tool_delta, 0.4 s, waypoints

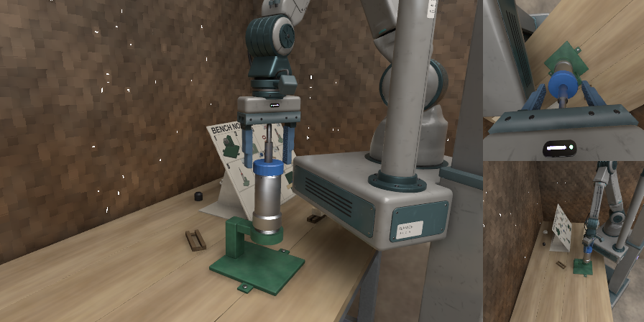R 52 149 619, 1 100 1, -94 1 -35, 72. Base. Camera 390, 0 24 97, 100 0 0

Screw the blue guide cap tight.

R499500500500500393500 B500500500
